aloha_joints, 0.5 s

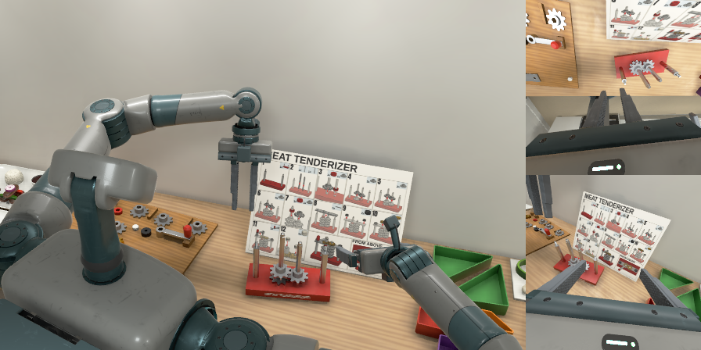R joints 97 77 -100 128 -111 31 -156, 608 -273 228, 65 53 -54, 63 -78 0, 128. L joints 97 22 -86 82 -65 98 -92, 596 60 235, -30 -15 -94, 42 -91 0, 31. Torso joints 729. Base. Camera -460 -565 1169, 73 39 -57, 49 -87 2
[1.689, 0.390, -1.502, 1.431, -1.134, 1.713, -1.612, 0.25, 1.693, 1.339, -1.752, 2.235, -1.942, 0.546, -2.723, 1.00, 0.729, 0.000, 0.000, 0.000]

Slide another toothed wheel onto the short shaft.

[1.648, 0.645, -1.513, 1.559, -1.165, 1.731, -1.729, 0.25, 1.689, 1.340, -1.753, 2.234, -1.946, 0.543, -2.722, 1.00, 0.731, 0.000, 0.000, 0.000]
